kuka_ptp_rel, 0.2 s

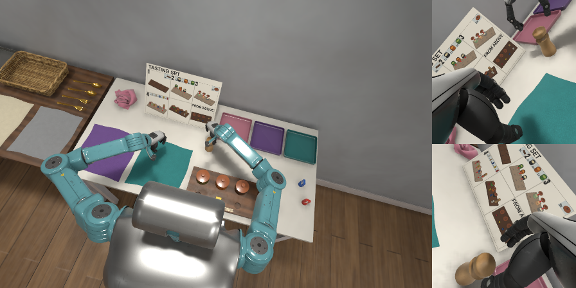R joints 73 17 -72 78 50 -62 29, 589 -23 968, 0 0 -100, 86 50 0, 67, tips 15 6 125, 21 88 125, 4 88 125. L joints 65 61 -70 122 49 -64 45, 467 217 982, 0 0 -100, -94 33 0, 41, tips 15 -19 124, 21 -74 125, 4 -75 125. Torso joints 355. Base. Camera -17 -52 2051, 46 0 -89, 18 -98 10

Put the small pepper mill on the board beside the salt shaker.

R: PTP_REL {A1 -0.26, A2 -0.15, A3 -0.08, A4 -0.28, A5 -0.23, A6 0.30, A7 -0.03}
R: GRIP(67.3)
L: GRIP(40.2)
